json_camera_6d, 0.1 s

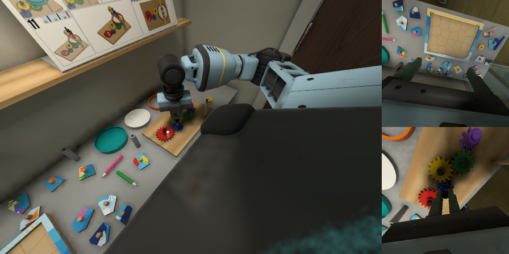R -57 -29 550, 0 62 79, 99 -13 11, 15. L -435 204 142, 0 62 79, -58 64 -51, 110. Base. Head -55 52. Camera 1241, 0 -62 -78
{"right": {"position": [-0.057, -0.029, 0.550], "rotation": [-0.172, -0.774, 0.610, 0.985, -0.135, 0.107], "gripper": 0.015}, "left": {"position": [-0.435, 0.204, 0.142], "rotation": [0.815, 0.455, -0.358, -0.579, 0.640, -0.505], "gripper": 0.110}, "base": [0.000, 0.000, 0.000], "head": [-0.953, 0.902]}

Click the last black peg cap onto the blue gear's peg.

{"right": {"position": [-0.056, -0.027, 0.553], "rotation": [-0.172, -0.774, 0.610, 0.985, -0.135, 0.107], "gripper": 0.000}, "left": {"position": [-0.435, 0.204, 0.142], "rotation": [0.816, 0.455, -0.358, -0.579, 0.640, -0.505], "gripper": 0.110}, "base": [0.000, 0.000, 0.000], "head": [-0.953, 0.902]}
